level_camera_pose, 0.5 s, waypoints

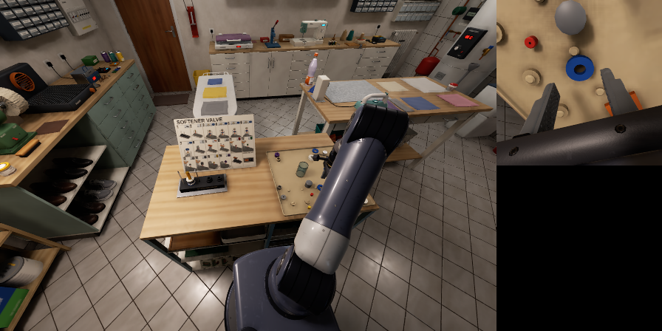R 387 685 493, 0 100 -1, 13 1 99, 51. Base. Head -8 49. Camera 754, 0 75 66, 100 0 0
R597671373500600499513501599051 B500500500 E500500

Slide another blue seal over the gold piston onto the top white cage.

R598683373484599500504501600051 E499500
